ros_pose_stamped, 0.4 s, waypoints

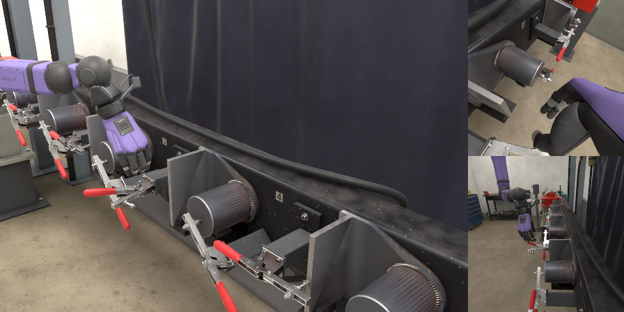R 362 279 1004, -34 27 -90, 94 1 -35, 30, tips 15 25 122, 21 70 123, 4 70 123, -13 71 120, -28 72 108. Base. Camera 1281 -209 1436, -70 60 -38, 65 76 0
pose: {position: {x: 0.3622, y: 0.2795, z: 1.0043}, orientation: {x: -0.703, y: -0.676, z: 0.027, w: 0.221}}
gripper: {position: 0.0302}
thumb: {thumb_x: 0.0149, thumb_y: 0.0250, thumb_z: 0.1222}
index: {index_x: 0.0205, index_y: 0.0700, index_z: 0.1226}
middle: {middle_x: 0.0043, middle_y: 0.0704, middle_z: 0.1230}
ring: {ring_x: -0.0129, ring_y: 0.0706, ring_z: 0.1199}
little: {little_x: -0.0278, little_y: 0.0721, little_z: 0.1079}
base: {forward: 0.0000, left: 0.0000, turn_left: 0.000}

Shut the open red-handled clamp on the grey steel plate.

pose: {position: {x: 0.3314, y: 0.2358, z: 0.9874}, orientation: {x: -0.635, y: -0.749, z: -0.028, w: 0.186}}
gripper: {position: 0.0130}
thumb: {thumb_x: 0.0150, thumb_y: 0.0338, thumb_z: 0.1222}
index: {index_x: 0.0215, index_y: 0.0593, index_z: 0.1224}
middle: {middle_x: 0.0043, middle_y: 0.0614, middle_z: 0.1230}
ring: {ring_x: -0.0129, ring_y: 0.0580, ring_z: 0.1194}
little: {little_x: -0.0279, little_y: 0.0645, little_z: 0.1079}
base: {forward: 0.0000, left: 0.0002, turn_left: 0.000}
